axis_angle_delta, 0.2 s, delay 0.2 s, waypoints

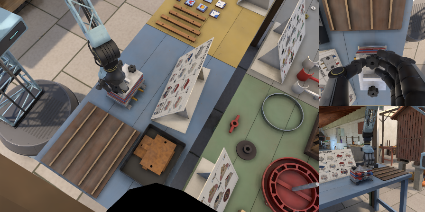R 686 179 144, 1 0 -100, -99 16 -1, 32, tips 0 -27 176, 30 22 177, 0 28 179, -30 20 177. Base. Camera 1105 -264 1222, -16 38 -91, 89 45 3

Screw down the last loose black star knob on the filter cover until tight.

position: -0.1 0.1 0.2; rotation: 0.01 0.37 0.93 0.4; gripper: 3.2; index: 0.0 0.0 0.0; middle: 0.0 0.1 0.0; ring: 0.0 0.1 0.0
base: 0.0 0.0 0.0
